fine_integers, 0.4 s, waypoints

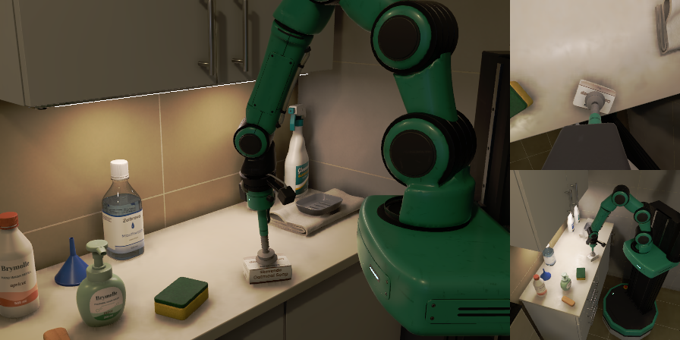R 286 -262 42, -9 -19 -98, -77 -61 19, 0. Camera 316 775 534, -1 -96 -28, -100 1 0
28561,-26189,4203,26424,-12721,-45,0

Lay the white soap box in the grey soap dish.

28305,-26159,3681,26404,-12715,9,0
